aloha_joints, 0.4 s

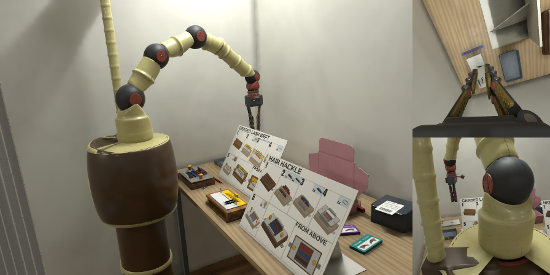R joints -23 41 19 68 -3 53 -62, 690 269 230, -1 -5 -100, -100 6 1, 19. Torso joints 343. Base. Camera 93 -1473 662, 17 95 -25, 98 -20 -9
[-0.401, 0.719, 0.335, 1.188, -0.051, 0.919, -1.082, 0.14, 0.343, 0.000, 0.000, 0.000]

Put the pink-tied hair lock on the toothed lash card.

[-0.470, 0.976, 0.298, 0.974, -0.010, 0.891, -1.216, 0.14, 0.343, 0.000, 0.000, 0.000]
